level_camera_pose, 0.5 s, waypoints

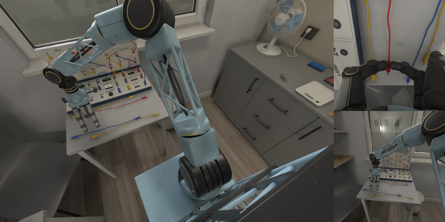R -445 643 467, 3 100 -6, 44 -7 -89, 4, tips 0 -16 158, 30 112 168, 0 11 160, -30 114 165. Base. Camera 692, 0 80 60, 100 0 0
R389661367503600494544493411004t500500500i500500500m500500500r500500500 B500500500

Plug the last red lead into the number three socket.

R366643346504600493508492401000t500507497i500495504m500489494r500485509 B500500499
